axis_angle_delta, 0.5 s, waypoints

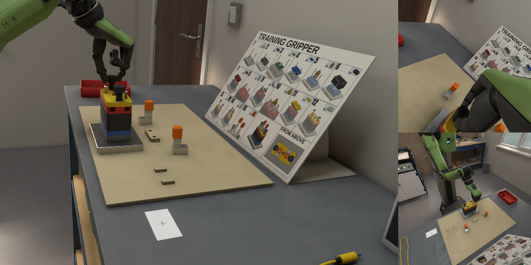R 592 -151 148, 0 0 -100, 100 0 0, 9, tips 15 29 124, 16 61 125, 7 44 65, -10 42 57. Base. Camera 258 -916 340, 58 73 -36, 80 -59 9

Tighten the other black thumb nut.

position: 0.0 0.0 0.0; gripper: 1.6; thumb: -0.2 -0.5 0.0; index: 0.1 0.4 0.0; middle: 0.0 0.1 0.1; ring: 0.0 0.1 0.1
base: 0.0 0.0 0.0
